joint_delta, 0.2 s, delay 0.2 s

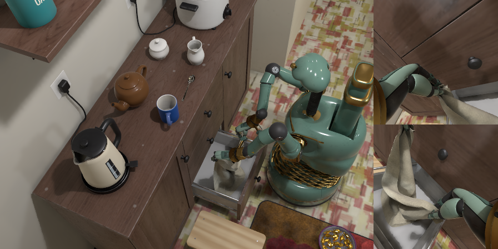R joints 117 -4 63 110 68 52 -61, 334 96 355, -13 18 -97, 97 21 -9, 0, tips 12 34 106, 17 41 105, 2 39 106. L joints 168 11 -24 140 -13 30 17, 390 290 444, 34 -9 -94, -85 -45 -26, 0, tips 12 -33 106, 18 -43 106, 3 -42 105. Torso joints 115. Camera 16 1059 2068, 30 -46 -84, -90 -42 -10

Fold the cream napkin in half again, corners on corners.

R494499493501488498508500t502515495i499491496m501495497 L488504500501500513498501t501490497i499506498m500502499 T542
